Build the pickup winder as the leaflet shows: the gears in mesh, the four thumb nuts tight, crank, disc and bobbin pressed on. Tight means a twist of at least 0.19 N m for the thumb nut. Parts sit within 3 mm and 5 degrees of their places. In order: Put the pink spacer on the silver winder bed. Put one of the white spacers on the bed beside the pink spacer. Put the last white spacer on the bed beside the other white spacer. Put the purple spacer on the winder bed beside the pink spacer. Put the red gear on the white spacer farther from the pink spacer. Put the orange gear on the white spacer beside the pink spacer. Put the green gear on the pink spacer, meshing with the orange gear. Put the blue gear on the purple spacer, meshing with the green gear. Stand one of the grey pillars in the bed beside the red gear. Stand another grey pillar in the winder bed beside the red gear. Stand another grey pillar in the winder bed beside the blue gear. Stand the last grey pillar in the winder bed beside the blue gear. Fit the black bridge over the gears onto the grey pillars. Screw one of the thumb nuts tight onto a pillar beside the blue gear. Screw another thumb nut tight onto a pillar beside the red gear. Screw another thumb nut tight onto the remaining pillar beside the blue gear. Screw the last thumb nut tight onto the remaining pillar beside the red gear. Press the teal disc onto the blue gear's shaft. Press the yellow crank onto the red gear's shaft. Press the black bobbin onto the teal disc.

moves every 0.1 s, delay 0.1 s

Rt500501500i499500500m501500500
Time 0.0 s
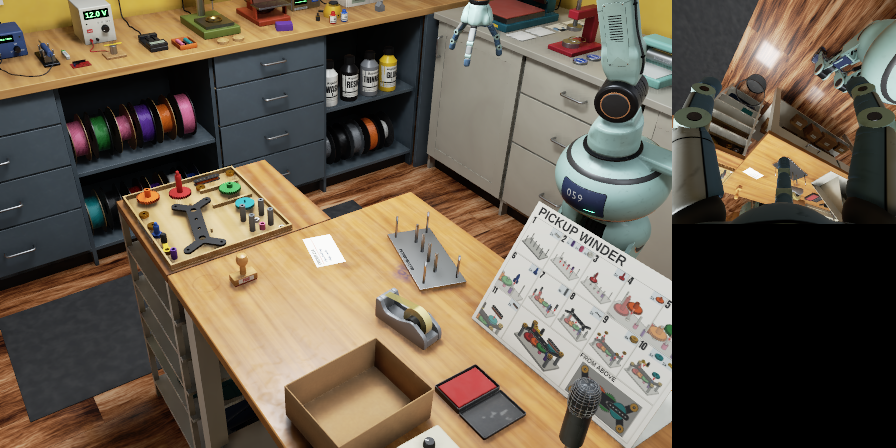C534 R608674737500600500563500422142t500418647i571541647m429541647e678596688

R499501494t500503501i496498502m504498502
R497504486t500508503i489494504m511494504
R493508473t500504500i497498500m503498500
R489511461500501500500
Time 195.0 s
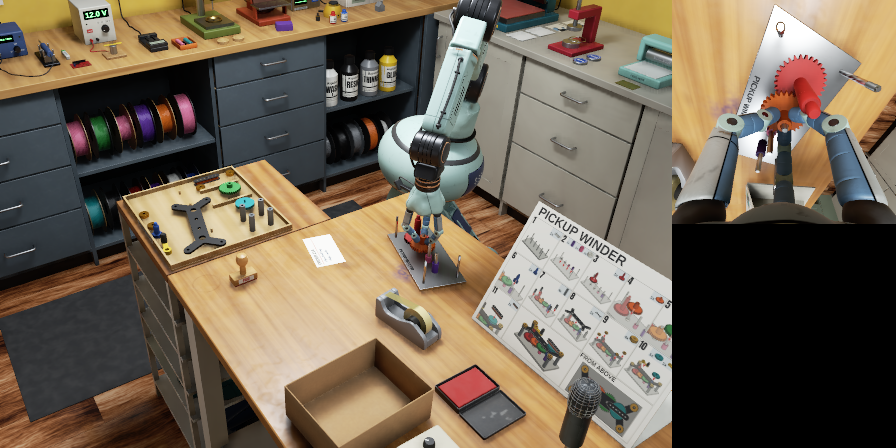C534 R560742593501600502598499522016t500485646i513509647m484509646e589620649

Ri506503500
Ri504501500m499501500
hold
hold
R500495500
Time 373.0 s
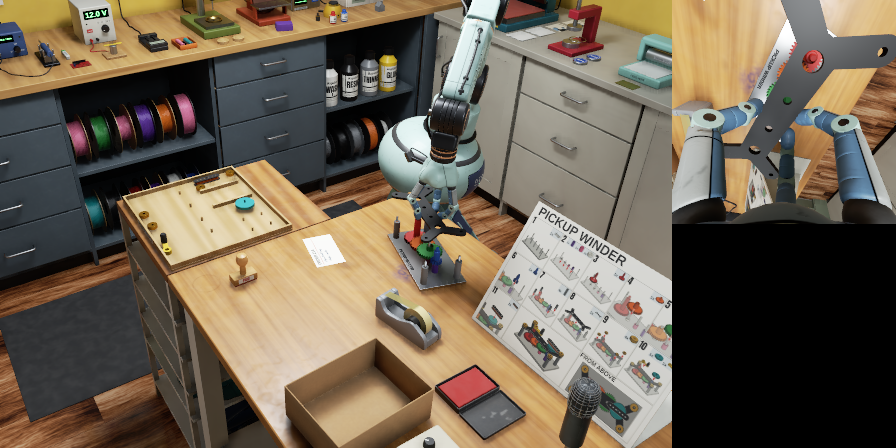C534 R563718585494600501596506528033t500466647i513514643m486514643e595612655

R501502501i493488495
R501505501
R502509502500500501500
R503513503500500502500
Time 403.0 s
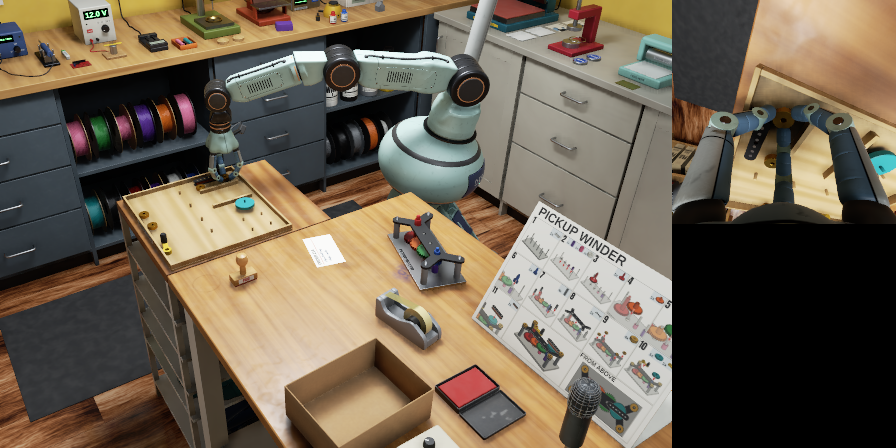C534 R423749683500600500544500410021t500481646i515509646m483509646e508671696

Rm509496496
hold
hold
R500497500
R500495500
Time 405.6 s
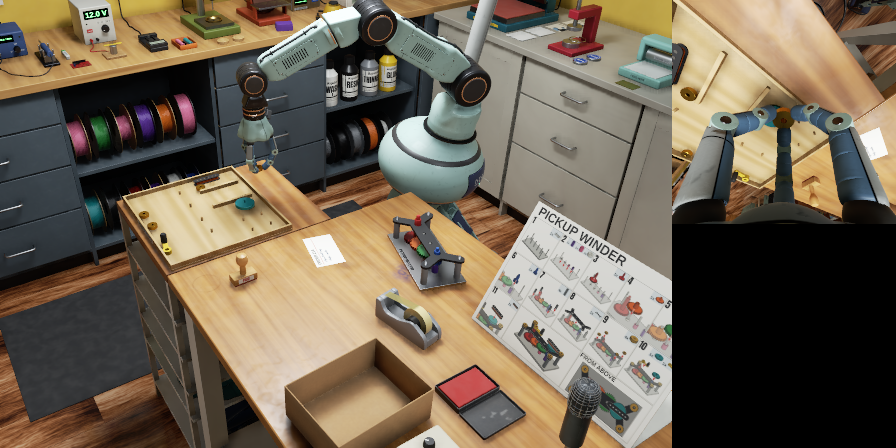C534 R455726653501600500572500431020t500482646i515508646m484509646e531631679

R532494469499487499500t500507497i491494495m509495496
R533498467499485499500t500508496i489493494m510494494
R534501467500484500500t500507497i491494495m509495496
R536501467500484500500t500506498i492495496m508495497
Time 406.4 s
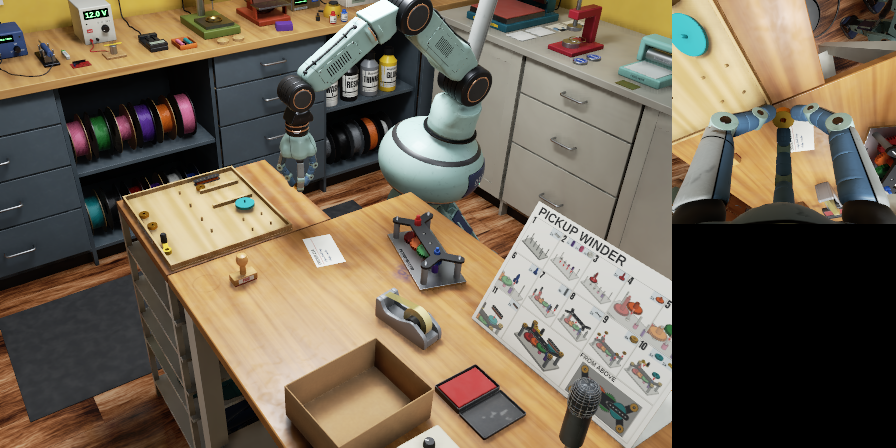C534 R483725627501600501595499468020t500481646i515508646m484509646e548622667

R536499468500484500500
R536499468500484500500
R535500468499484500500
R535501468499484499500
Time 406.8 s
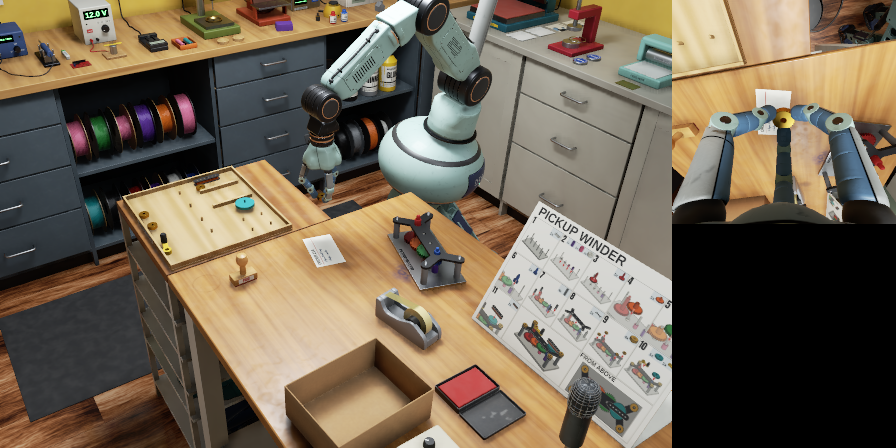C534 R501725612500600501600500495020t500481646i515509646m484509646e560620660

R535501469500484499500
R535502468500483500500
R535502469500484500500
R535502469500484499500
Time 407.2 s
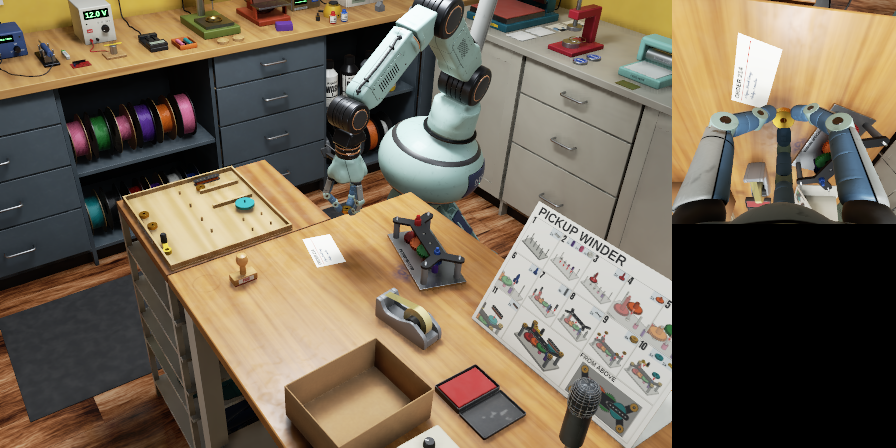C534 R516725598500600501598499519020t500481646i515509646m484509646e568621654

R536501468500483499500
R535501469499484500500
R536501468499484500500
R536501468500484499500
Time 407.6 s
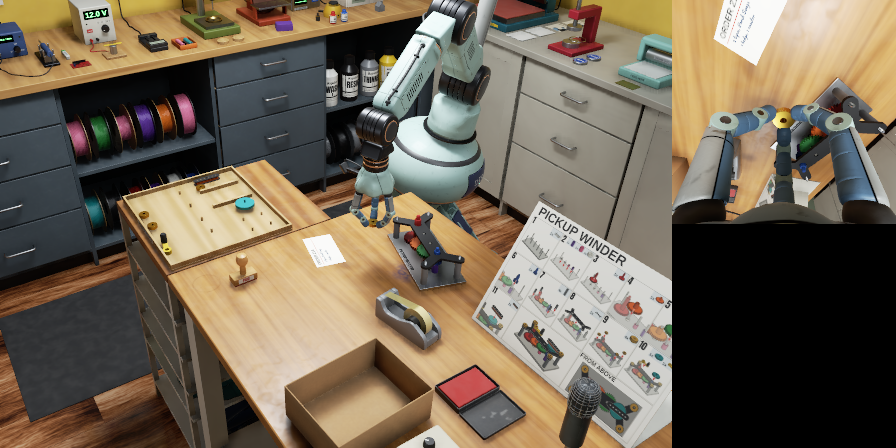C534 R530726587500600501592499540020t500481646i515509646m484509646e573622649

R536501466500484499500
R535501466499484500500
R535501467499484500500
R534501469500485500500
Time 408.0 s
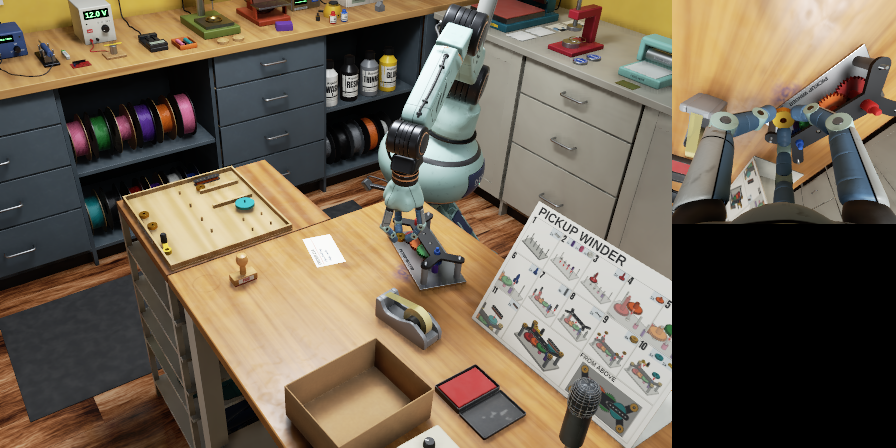C534 R546726572500600502579499561020t500481646i515509646m484509646e580627643

R524503479500491499500
R513504489
R507505494
R507505495499500500500
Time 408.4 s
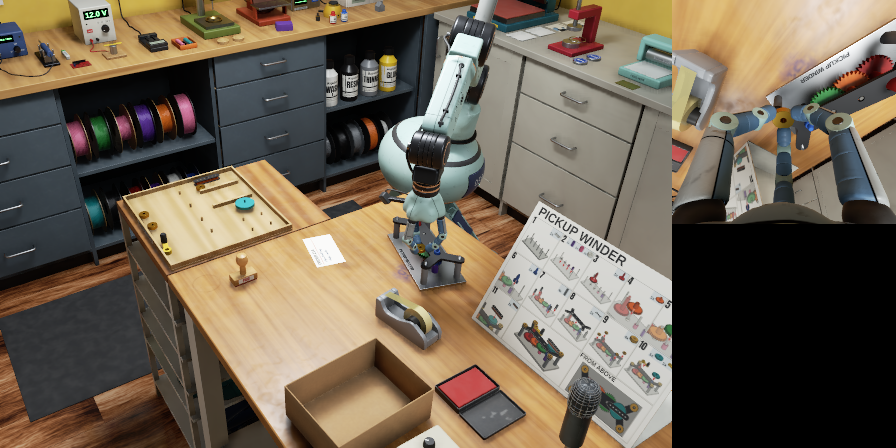C534 R555727564500600502572498569020t500481646i515509646m484509646e584632638

R507505494
R506505494
R503504496
R501502499
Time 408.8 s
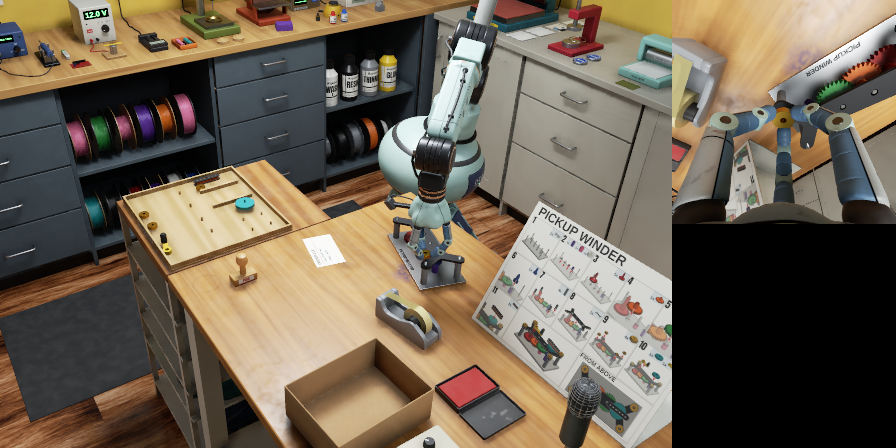C534 R558730562500600501572499570020t500481646i515509646m484509646e585634636

hold
R501501500
hold
hold
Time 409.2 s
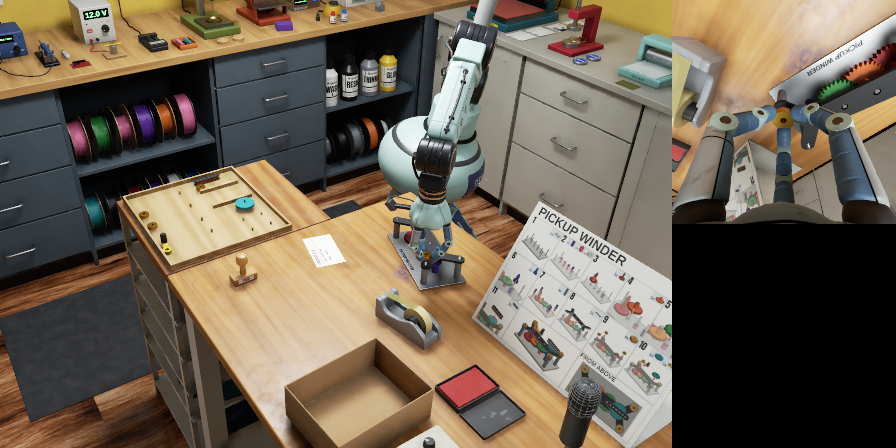C534 R558730562500600501572499570020t500481646i515509646m484509646e586634636

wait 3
R500501500i492495496m508495495
hold
R500502499
hold
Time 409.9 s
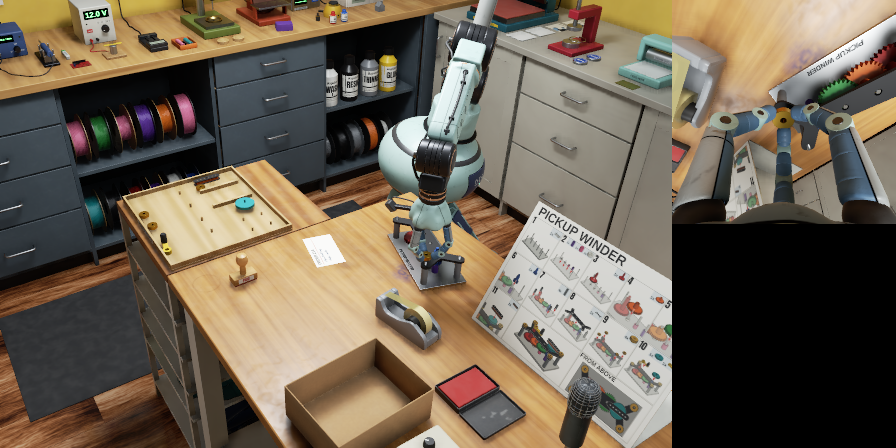C534 R558731562500600501572499570020t500481646i515509646m484509645e586634636

R500501499
R500501499
R500502500
R500502500
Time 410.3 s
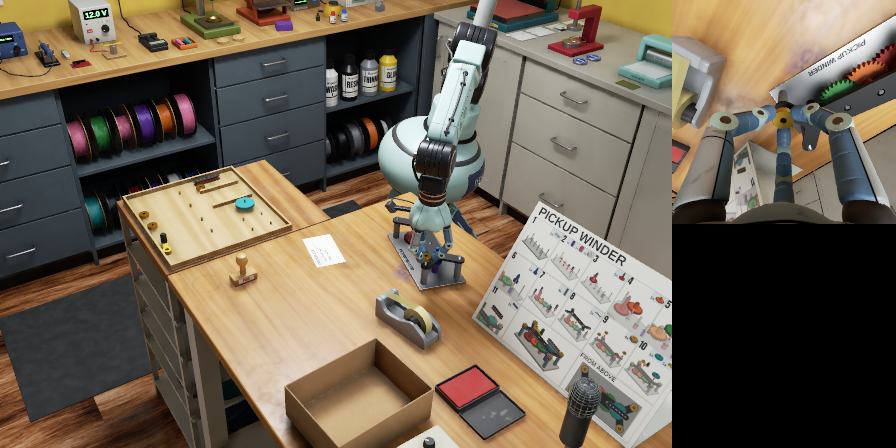C534 R558731561500600501572499570020t500481646i515509646m484509645e585635636

R500502500
R500502500
hold
hold
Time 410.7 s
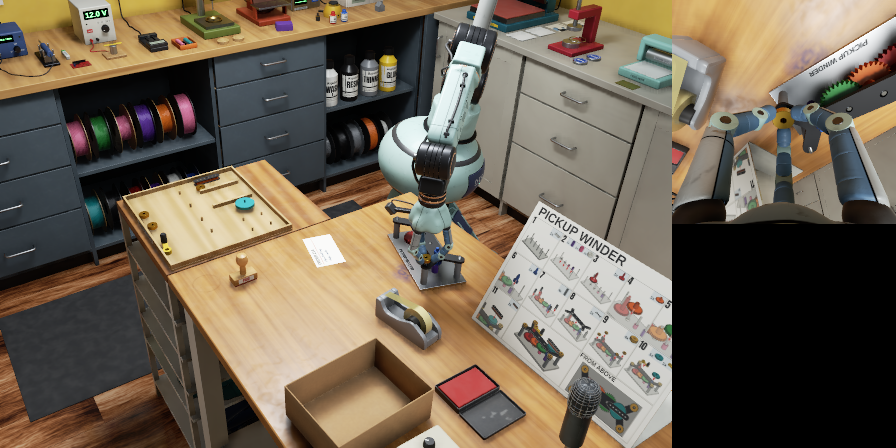C534 R558732561500600501572499570020t500481646i515509646m484509645e585635635

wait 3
R500501500
hold
R500501500
R500501500
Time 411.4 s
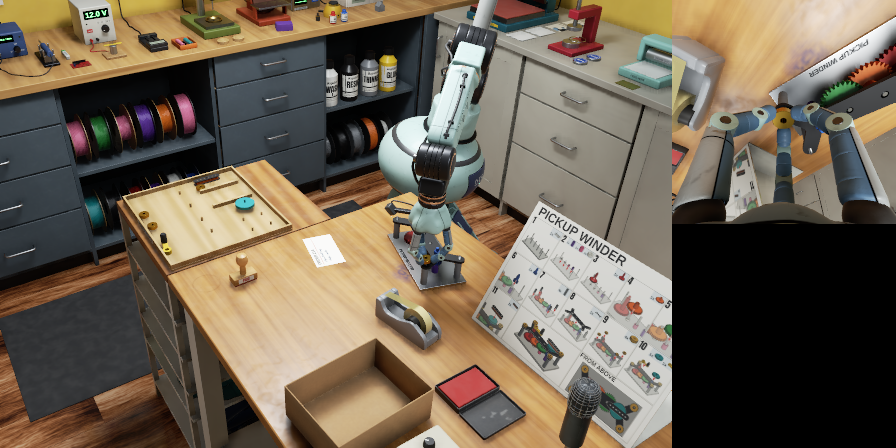C534 R558733561500600501572499570020t500481646i515509646m484509645e585635635

hold
hold
Rm507495497
hold
hold
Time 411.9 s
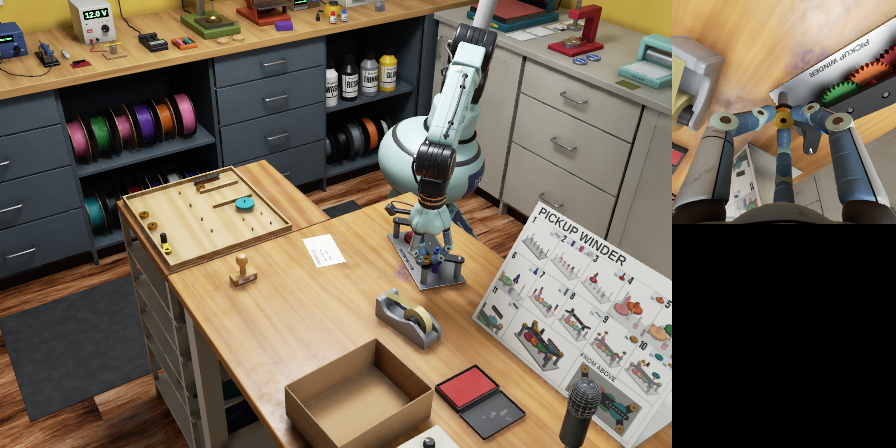C534 R558733561500600501572499570020t500481646i515509646m484509646e585635635

R500501500
hold
R500501500
hold
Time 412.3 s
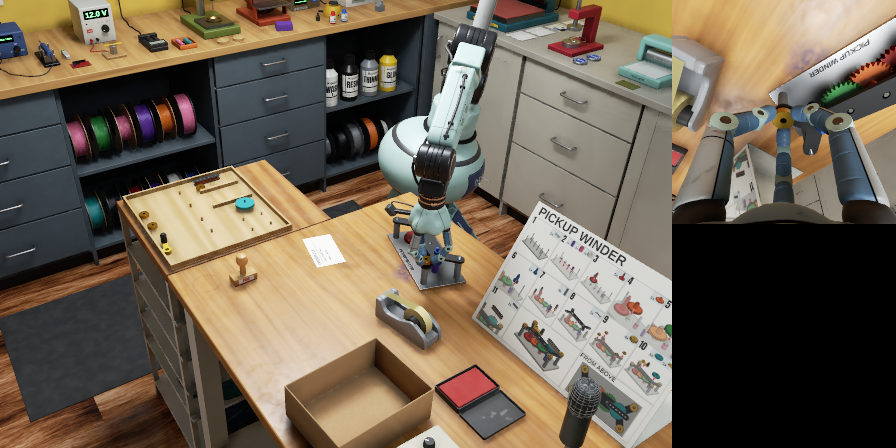C534 R558733561500600501572499570021t500482646i515509646m483509646e585635635

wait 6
R500500500500502500500
R500500500500511500500
R500500500500522500500i493494496m509496496
R499501500501537500500
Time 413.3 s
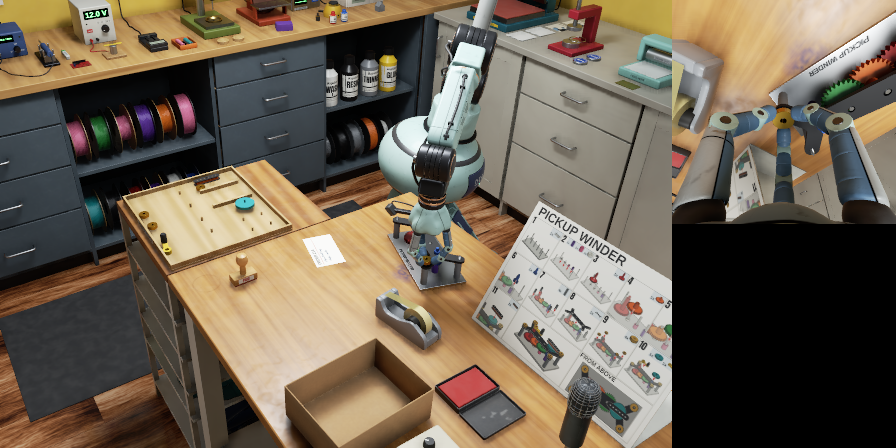C534 R558733561500600501579499561021t500481646i515509646m484509646e585635635

R499501500501548501500
R500500500500552501500i491495495m508493495
R500500501500553501500t500507497i489494494m509492495
R499500501500553500500t500508496i487493493m510491494
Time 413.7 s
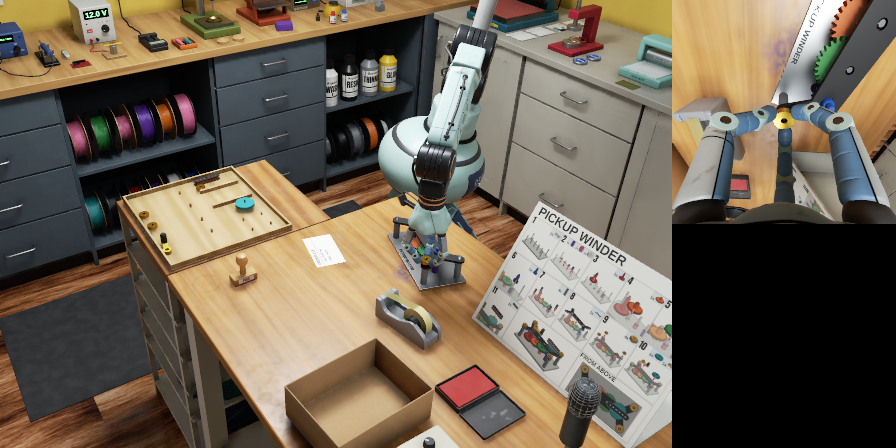C534 R558734561500600501600500505020t500482646i516508646m485510646e585636635

R499500500500553500500t500509496m512491494
R499500500500553500500
R499500500500554501500
R499500500501554501500
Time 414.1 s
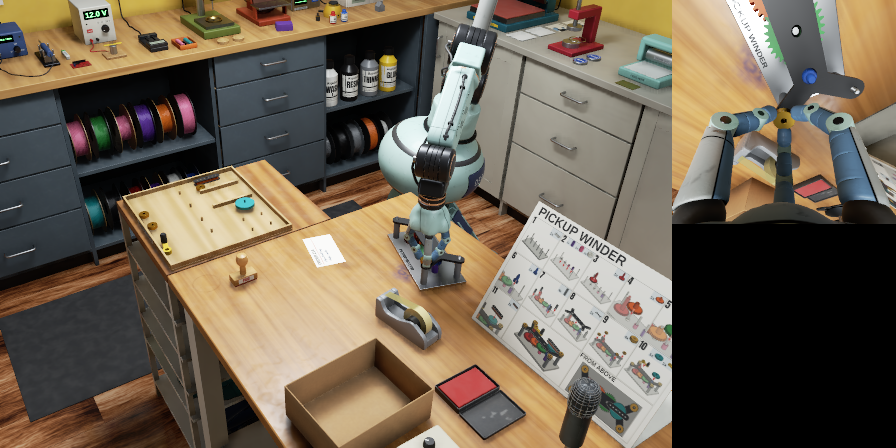C534 R558734561501600501574500432020t500482645i515509646m484510646e585636635

R499500501500553500500
R499500501500553500500
R499500501500551500500
R499500500500542501500
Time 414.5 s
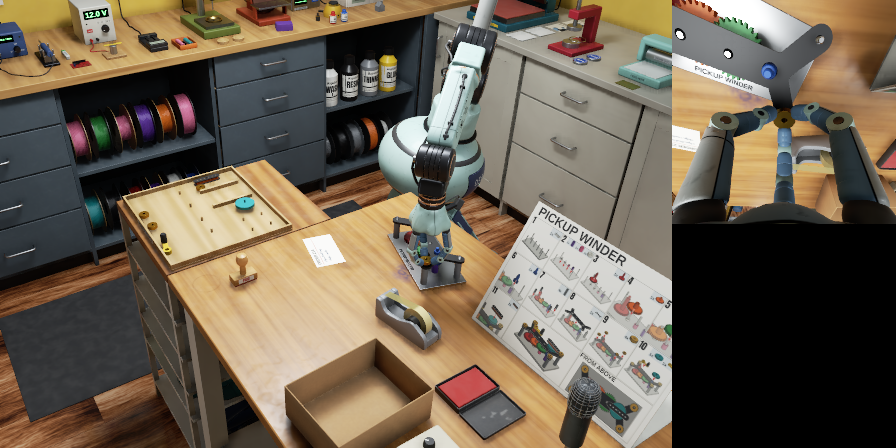C534 R558734561501600501502500400020t500482645i516508646m485510646e585635635

R499500501500530501500
R500500501500516500500i486494493m510491494
hold
hold
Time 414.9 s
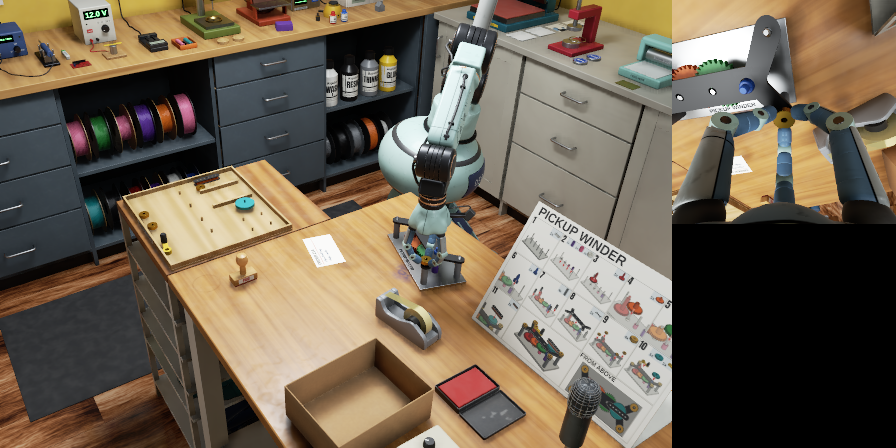C534 R558734561500600500457500410020t500482646i516508646m485510646e585635635

hold
R499501501501502500500
R499501501501511500500
R499500501500522500500
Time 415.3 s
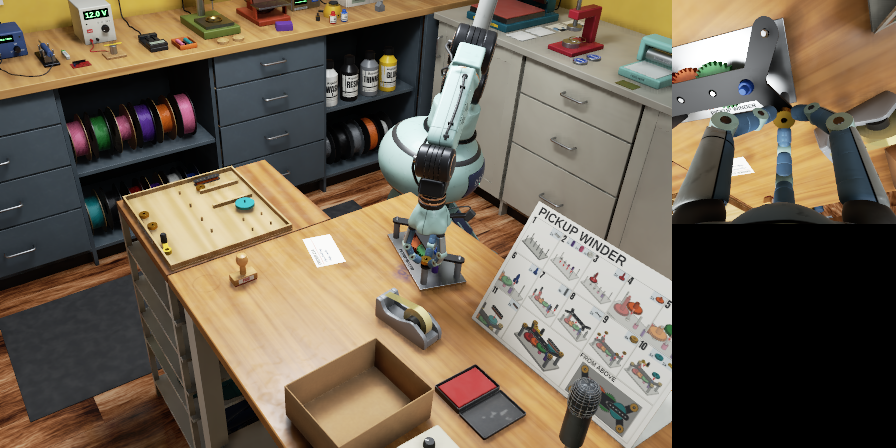C534 R558734561500600501455501411020t500482646i516509646m485509646e585635635

R499500501500536500500
R499500501500547500500
R500500501500553500500
R500500501500554500500
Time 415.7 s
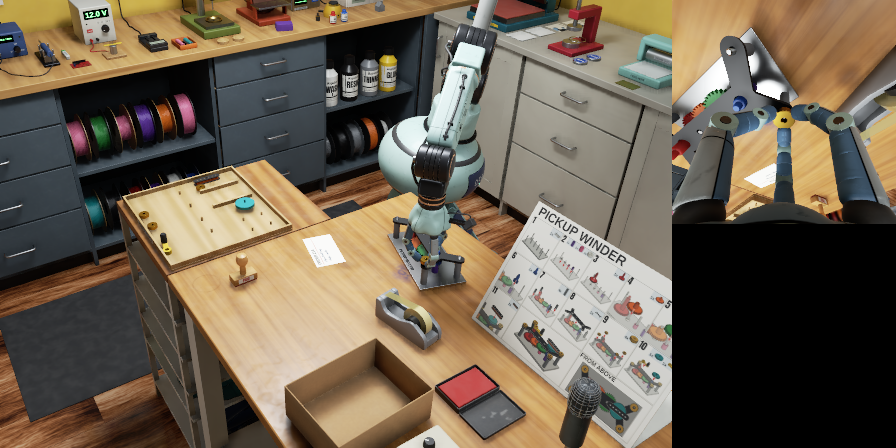C534 R558734561501600500418501443020t500482646i516509646m485509646e585635635

R500500501501554500500
R500499501501554500500
R499499501500554500500
R499500501500554501500
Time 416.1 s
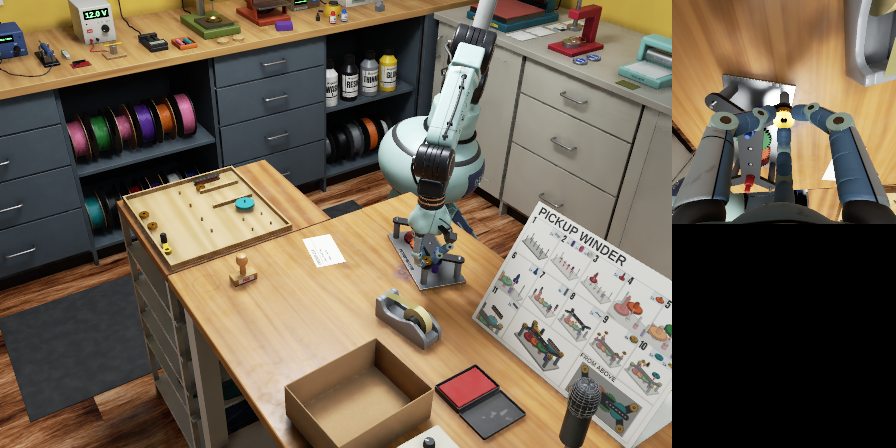C534 R558734561501600500402501520020t500482646i516509646m485509646e585635635

R500500501501553501500
R500500501501553500500
R500500500500553500500
R500500500500552500500
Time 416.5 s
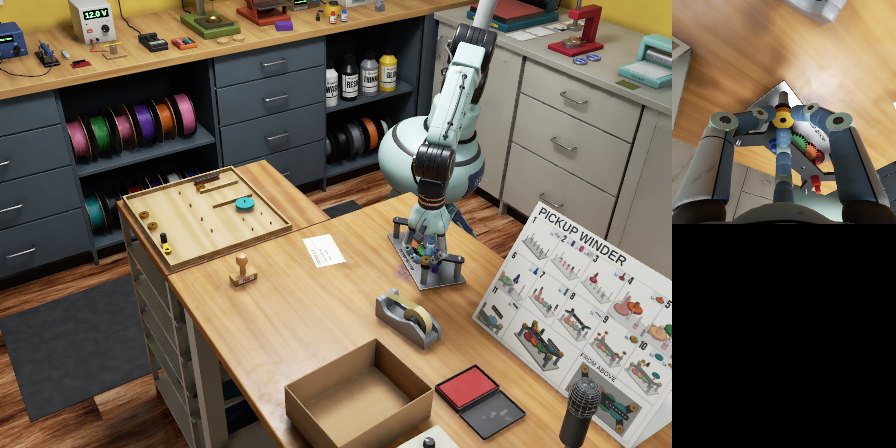C534 R558734561501600500455500589020t500481646i515508646m484508646e585635635

R500500500500543500500
R500500501500531500500
R500500501500516501500t500508496i490496495m509494495
R500500500t500507498i492497497m507496497
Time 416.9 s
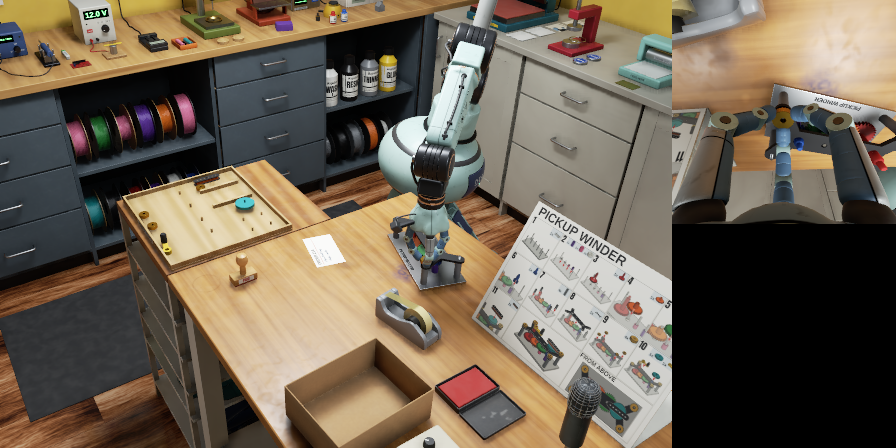C534 R558734561501600499510500600020t500481646i515508646m484508646e585635636

hold
Rt500507497m508496496
Rt500505498i494497497m506497497
Rt500502499i498499499m502499499
R500500501500501500500t500499500i501500500m499500500
Rt500497500i503501500m497501500
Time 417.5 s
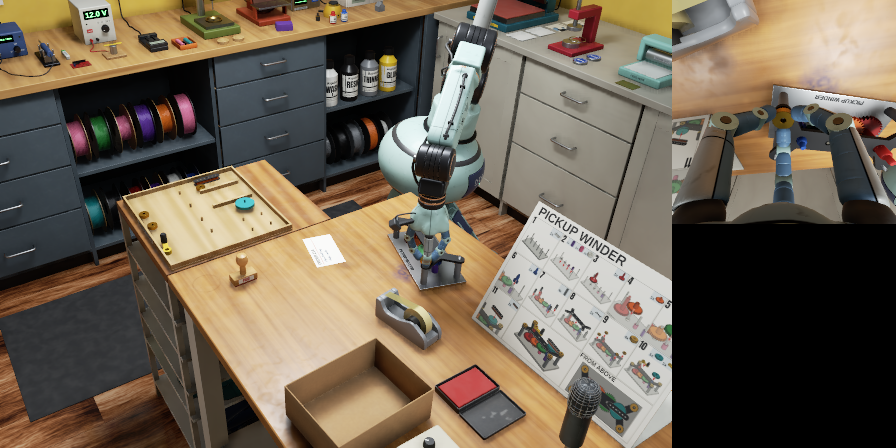C534 R558734561500600500511500599021t500481646i515509646m483509646e585635636

Rt500497500i502502500
hold
Ri501501500
Ri502501500m500501500
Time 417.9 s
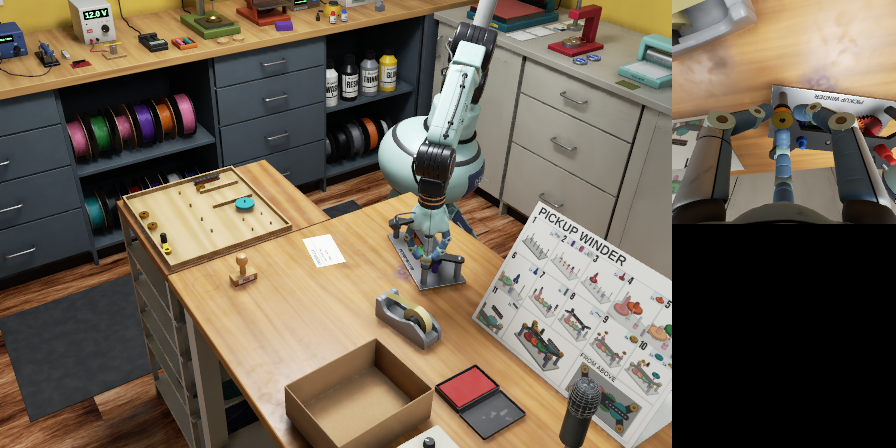C534 R558734561500600500512500599028t500477646i518511646m480510646e586635636

Rm500501500
Ri502501500
Rt500499500
R500500500500498500500m499501500
R500500500500489500500
R500500500500478500500
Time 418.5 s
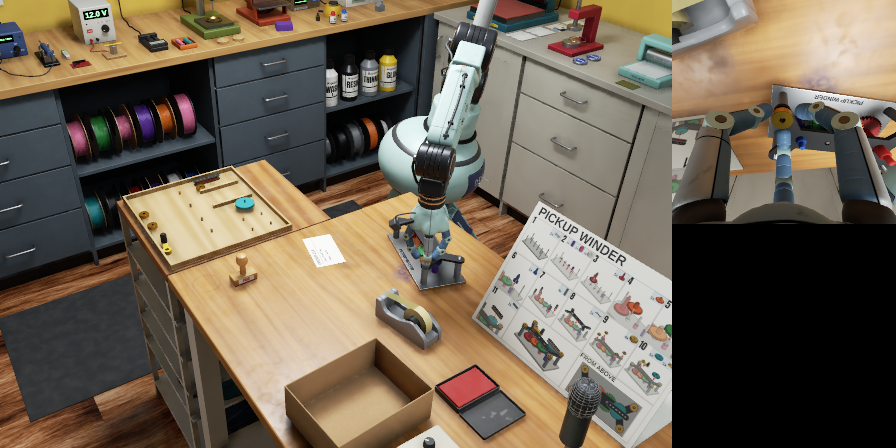C534 R558734561500600500505500600030t500476646i520512646m480511646e586635636

R500500500500465500500
R500500500500455500500
R500500500500449500500
R500500500500448500500
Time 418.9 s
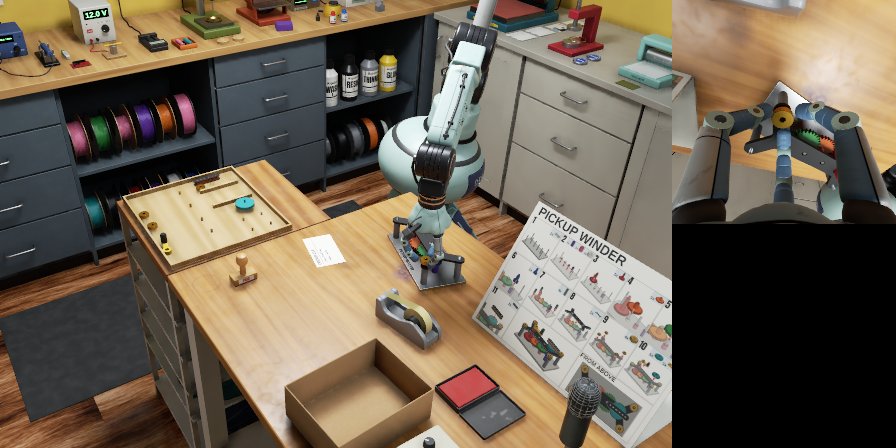C534 R558734561500600500445500584031t500476646i520512646m480512646e585635636

R500500500500449500500
R500500500500449500500
R500500500500449500500
R500500500500449500500
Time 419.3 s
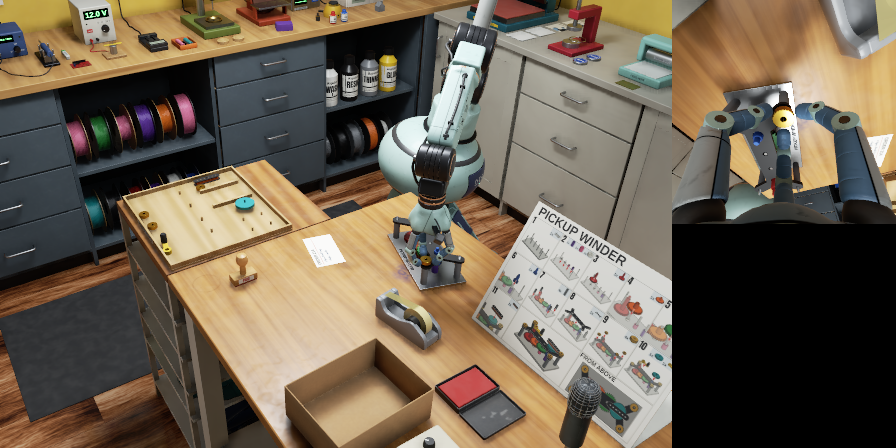C534 R558734561500600500403500523031t500476646i520512646m480512646e586635636

R500500500500449500500
R500500500500449500500
R500500500500448500500
R500500500500449500500
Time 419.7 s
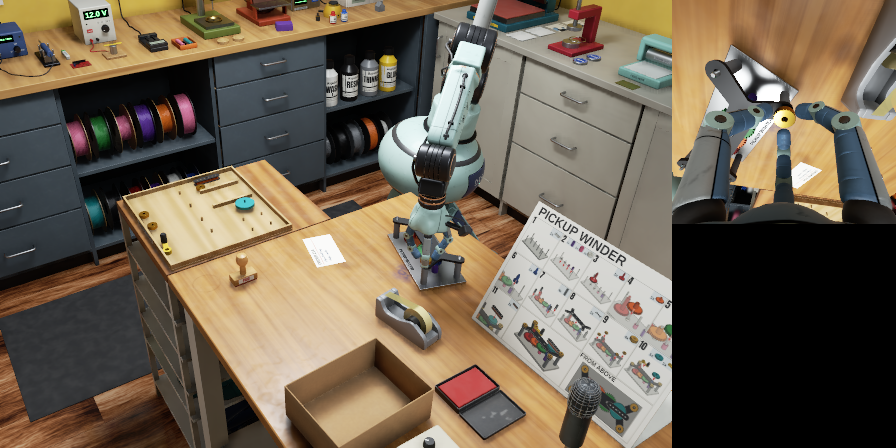C534 R558734561500600500410500457031t500476646i520512646m480512646e586635636

R500500500500449500500
R500500500500449500500
R500500499500449501500
R500500499500449501500
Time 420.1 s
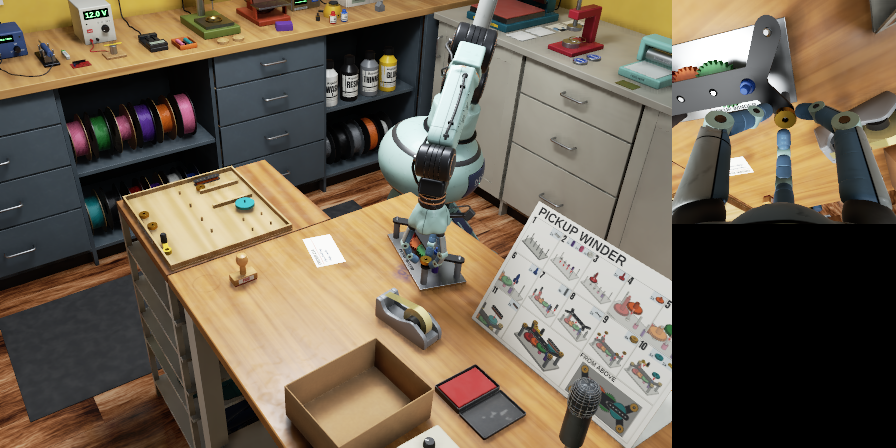C534 R558734561500600500474500403031t500476646i520512646m480512646e586635636

R500500500500449500500
R500500501500450500500
R500500500500450500500
R500500500500449500500
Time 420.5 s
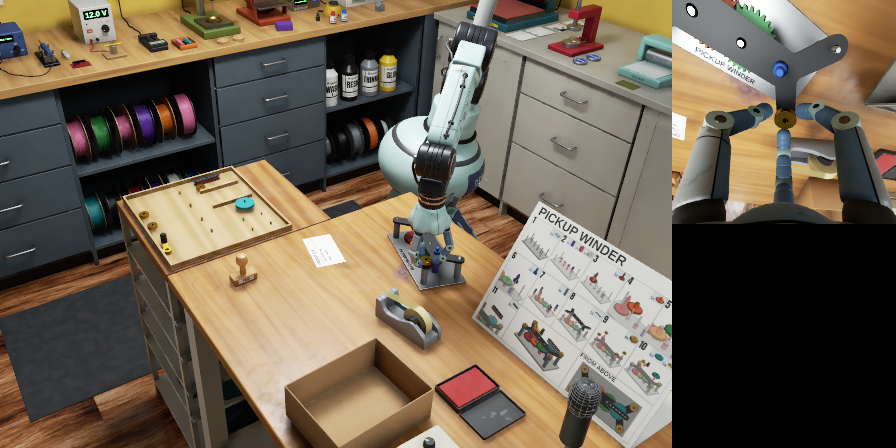C534 R558734561500600499539499408031t500476646i520512646m480512646e586634636

R500500500500448500500
R500500500500448500500
R500500500500449501500
R500501500500449501500
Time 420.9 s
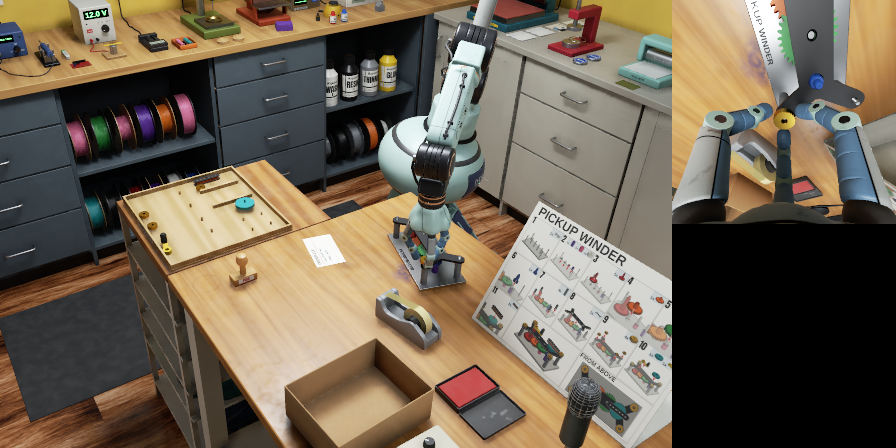C534 R558734561500600499596500471031t500476646i520512646m480512646e586635636

R500500500500449500500
R500500500500448500500
R500500500500449500500
R501500500500450500500
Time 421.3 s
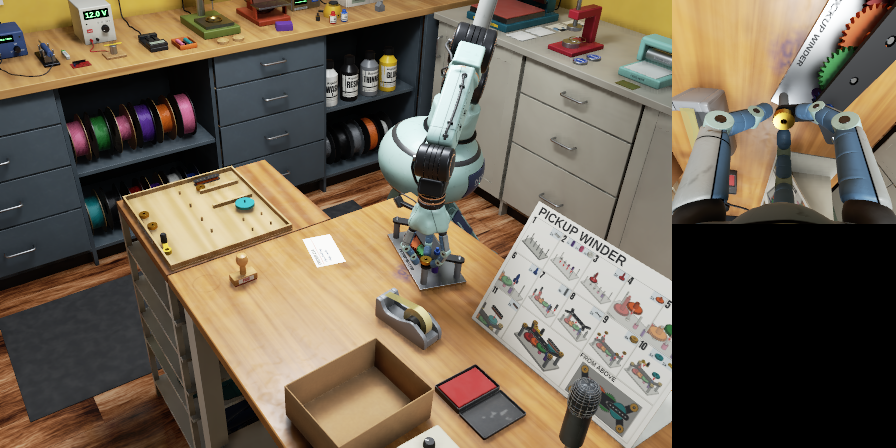C534 R558734561500600499593500537031t500476646i520512646m480512646e585635636

R500500500500460500500
R500500500500471500500
R500501500500484500500
hold
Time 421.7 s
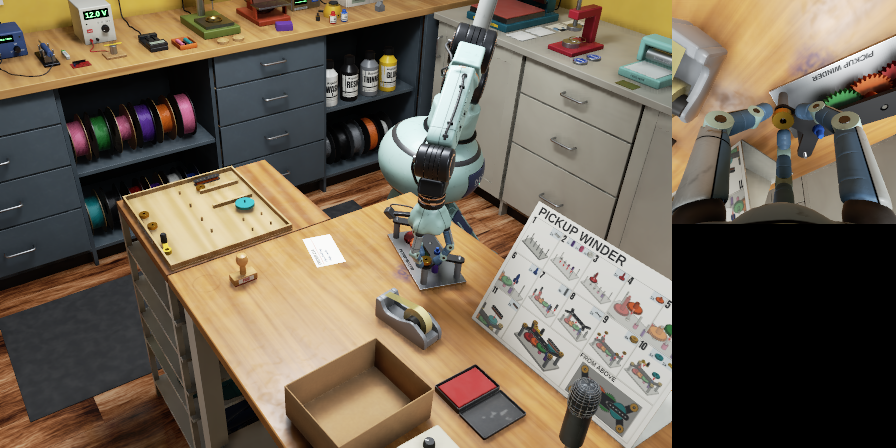C534 R558734561501600500561500579031t500476646i520512646m480512646e585635635

hold
hold
Rt500505500i497498500m503498500
hold
Rt500505500i497498500m503498500
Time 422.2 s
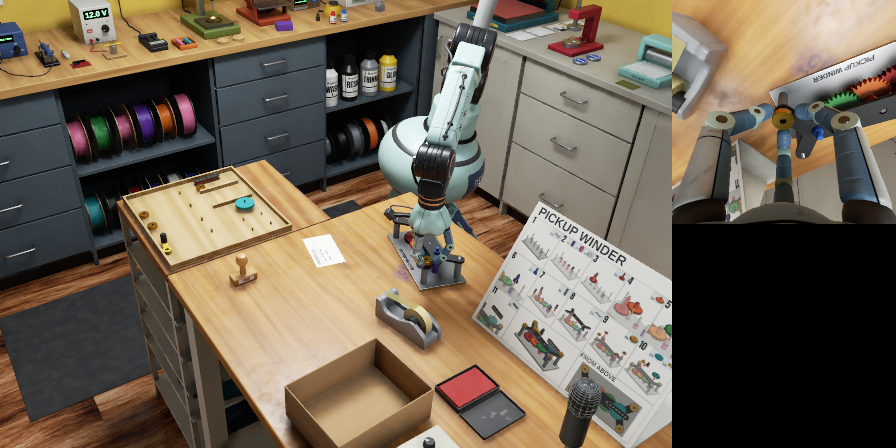C534 R558734561501600500560500580026t500480647i518511646m481510646e585635635

Rt500499500i496498500m504498500
Rt500499500i497498501
Rt500502499i499499499m501500499
Rt500507498i496497497m505498497
Rt500510497i491495495m509495496
Rm509495496
